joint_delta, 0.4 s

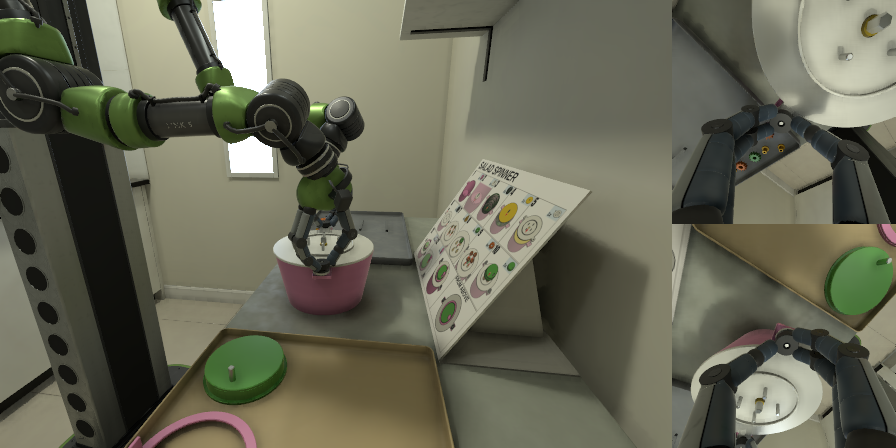R joints -6 13 79 23 -62 140, 589 -131 132, -4 -4 -100, -75 -66 5, 15, tips 0 -15 143, 12 17 146, -12 16 145. L joints -10 18 73 33 -108 65, 527 87 132, 3 4 -100, -65 -76 -5, 15, tips 0 16 143, 12 -15 146, -12 -17 146. Torso joints 800. Base. Camera 727 -580 336, -24 93 -29, 97 25 -1

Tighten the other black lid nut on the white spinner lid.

R500501500501499499485t500517492i500483493m500485493 L489516477466455408485t500481492i500515494m500517494 B500500500
